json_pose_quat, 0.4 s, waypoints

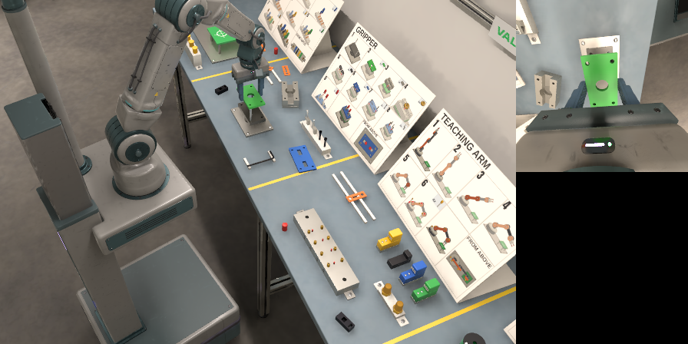R 508 85 113, 0 1 -100, -98 21 0, 57. Base. Camera -222 -993 1160, 39 55 -74, 82 -58 0
{"arm": {"position": [0.508, 0.085, 0.113], "rotation": [0.004, -0.627, 0.779, 0.001], "gripper": 0.057}, "base": [0.000, 0.000, 0.000]}

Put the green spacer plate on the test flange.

{"arm": {"position": [0.508, 0.081, 0.107], "rotation": [0.004, -0.625, 0.781, 0.004], "gripper": 0.047}, "base": [0.000, 0.000, -0.001]}
